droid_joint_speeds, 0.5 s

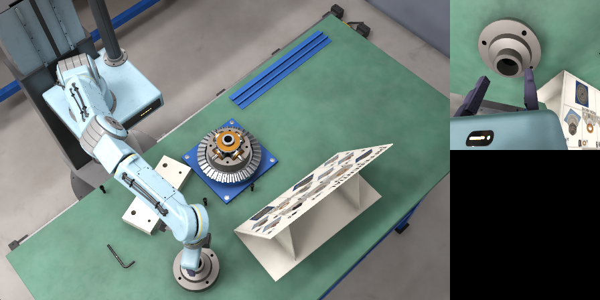R joints 20 62 39 45 -64 97 -62, 745 -82 97, 0 0 -100, -64 77 0, 64. Torso joints 484. Base. Camera 1176 -290 1453, -39 30 -87, 66 75 -4

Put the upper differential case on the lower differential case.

[0.00, 0.01, 0.00, 0.02, 0.01, -0.03, 0.02, 0.11, 0.000, 0.000, 0.000, 0.000]
